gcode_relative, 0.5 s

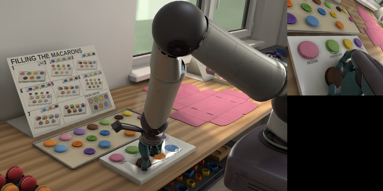R 458 33 17, 0 0 -100, 63 -78 0, 24, tips 16 19 107, 17 73 108, 7 44 68, -10 41 61, -21 40 55. Camera -111 797 599, 57 -74 -34, -77 -63 7

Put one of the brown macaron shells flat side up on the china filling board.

G91 G1 X-0.7 Y0.2 Z-1.1 A0.0 B0.0 C0.0 S22.0
M100 (index) -0.7 1.1 0.3
